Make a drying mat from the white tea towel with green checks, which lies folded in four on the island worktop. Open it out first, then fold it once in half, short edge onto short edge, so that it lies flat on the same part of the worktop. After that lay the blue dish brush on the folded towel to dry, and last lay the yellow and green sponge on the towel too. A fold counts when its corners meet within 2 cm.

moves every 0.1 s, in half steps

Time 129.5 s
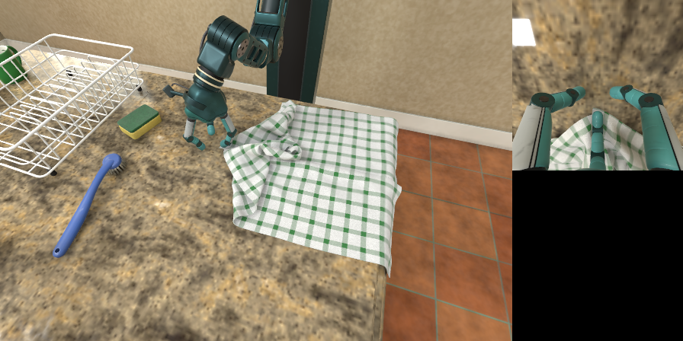C552 R465622369495600501577503564045t500469653i526515652m474515652e501596434

R461504524
R475504515
R489504509
hold
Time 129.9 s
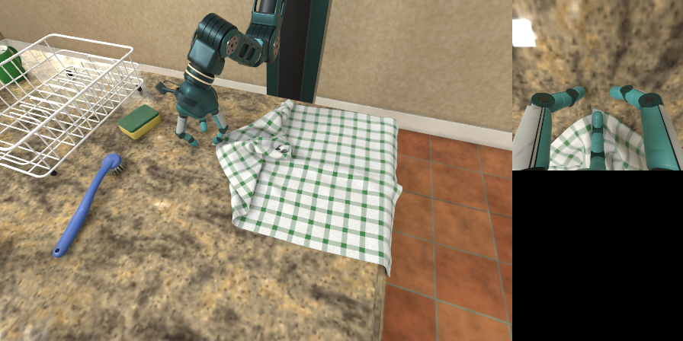C552 R461622372495600501577503564045t500469653i526515652m473515653e499597436

hold
hold
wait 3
R500484506
R502468513
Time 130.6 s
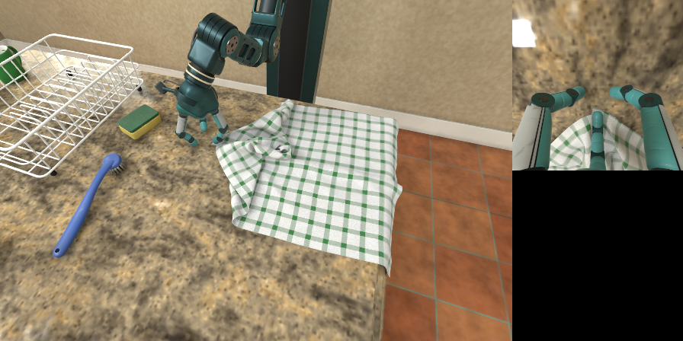C552 R461622372495600502577502564045t500469653i526515652m473515653e499597436

R521466519
R542480528
R556492530m501500499
R556500530
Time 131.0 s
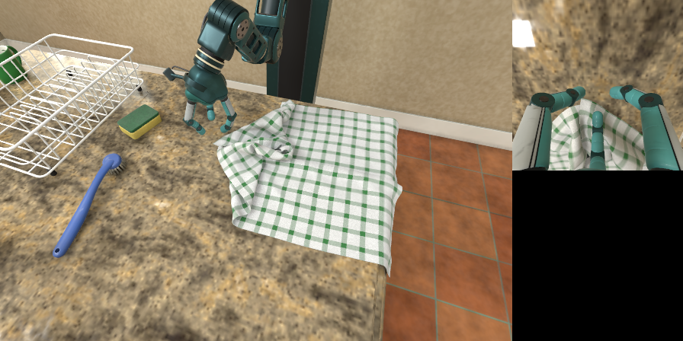C552 R468617377495600502577503564045t500469653i526515652m473515653e502599438

R543512521
R526524510
R514530502
R509528502
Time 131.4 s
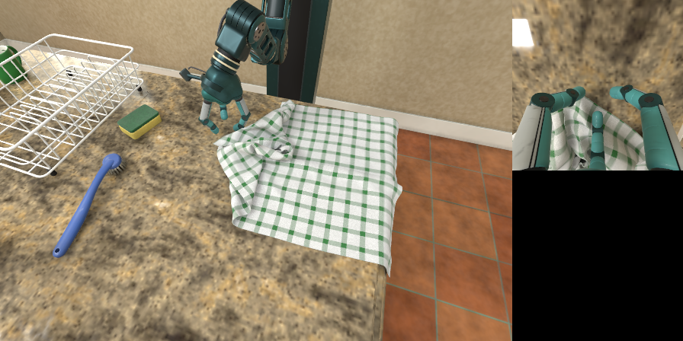C552 R474620380495600502577503564044t500469653i526515652m474515652e506602441

R505518518
R501506537
R501502552
R502502557m499501501
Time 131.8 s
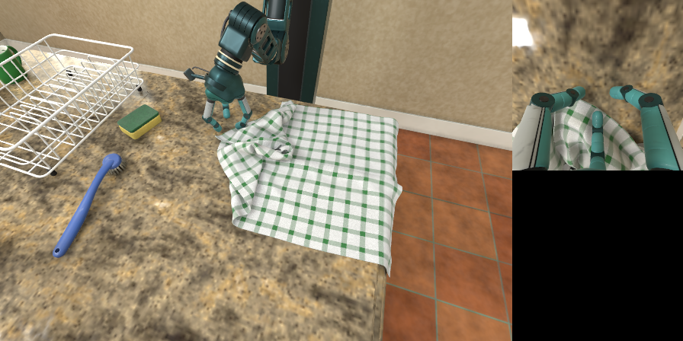C552 R475623386495600502577503564044t500469653i526515652m475515652e507605447

R502502557
R504502555
R502502551m499501501
R502498545
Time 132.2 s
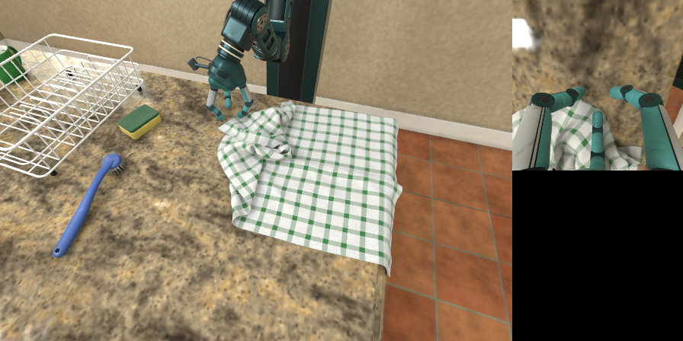C552 R476622397495600501577503564044t500469653i526515652m474515652e508609455

R498482528
R497462506
R501454479500500497500
R508460461498500493500
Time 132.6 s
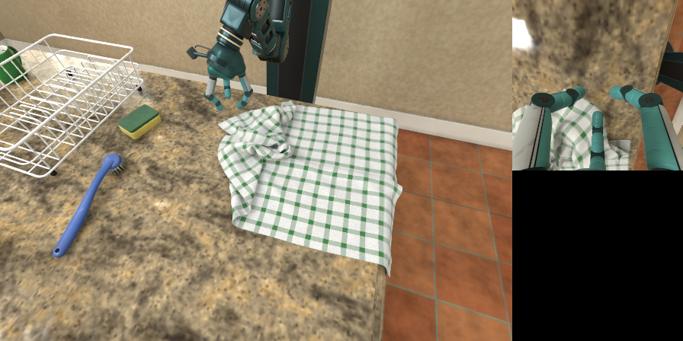C552 R476616399496600501577503564045t500469653i526515652m473515653e507607452

R511470456498500493500
R513480460498500493500m501500500
R509490476
hold
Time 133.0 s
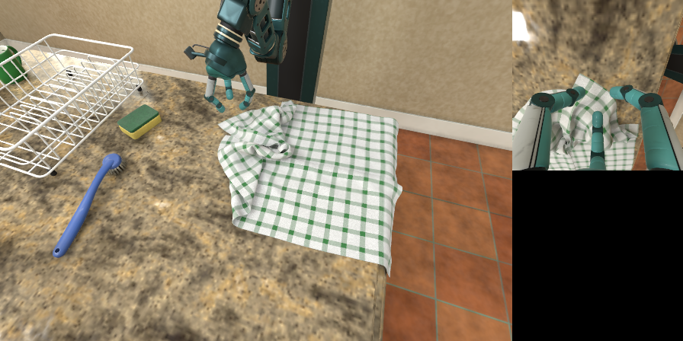C552 R478612392500600500577500564045t500469653i526515652m474515653e505603444

R500498500
hold
hold
hold
R501500479500494500500
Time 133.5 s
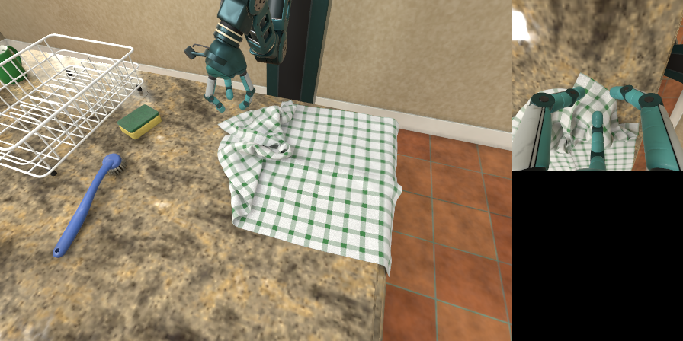C552 R478612391500600500577500564044t500469653i526515652m474515653e505603444

R501500457500488500500
R502498436500482500500
R501498425500478500500
R501498419499476501500
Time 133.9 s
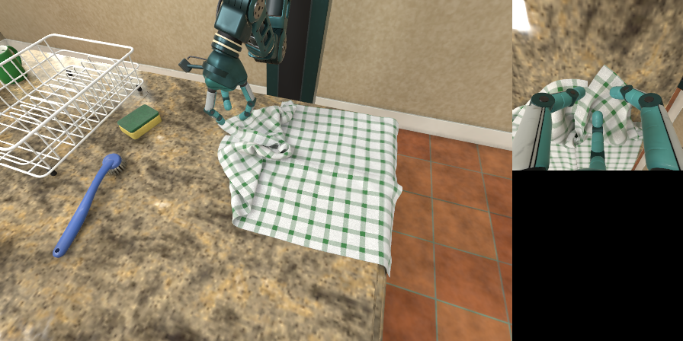C552 R478612378500600501568499574044t500469653i526515652m474515653e504600438

R503498421497478500500
R503498435497482500500
R501498452499486499500
R500500473
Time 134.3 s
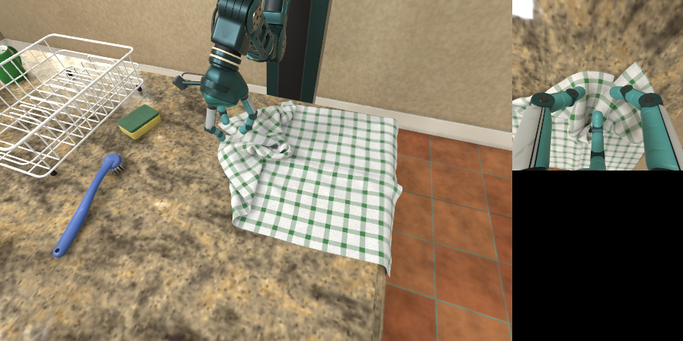C552 R479611366500600501558499581044t500469653i526515652m474515653e503594431

R501500490497496500500
R500500500
hold
hold
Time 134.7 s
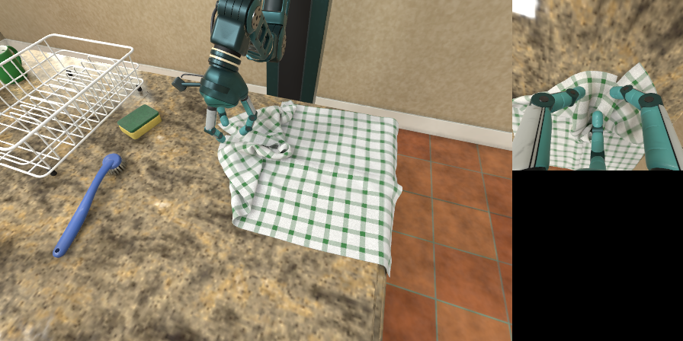C552 R479611365500600500557500582044t500469653i526515652m474515653e503594430

hold
R499520499
R497536497
R496530499
hold
